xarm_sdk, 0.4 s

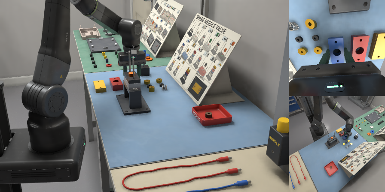R 366 293 26, 0 0 -100, -98 -20 0, 44. Base. Camera 363 -1150 598, 3 91 -41, 100 -4 -1
arm.set_servo_cartesian([366.3, 292.9, 25.6, -180.0, -0.1, -78.4])
arm.set_gripper_position(336)
base.move(0.0, 0.0, 0.0)

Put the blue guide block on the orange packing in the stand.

arm.set_servo_cartesian([365.9, 291.9, 84.8, -179.9, 0.0, -78.4])
arm.set_gripper_position(291)
base.move(-0.1, 0.1, 0.0)
